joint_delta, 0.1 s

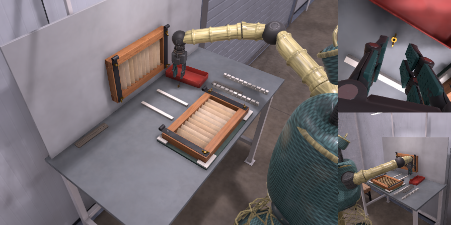R joints 106 21 65 68 -68 -79 -78, 928 -87 92, -1 0 -100, -87 -50 0, 32. Torso joints 596. Base. Camera -108 895 1127, 55 -48 -69, -66 -75 0

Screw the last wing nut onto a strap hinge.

R498499495501494510506500 B500500500
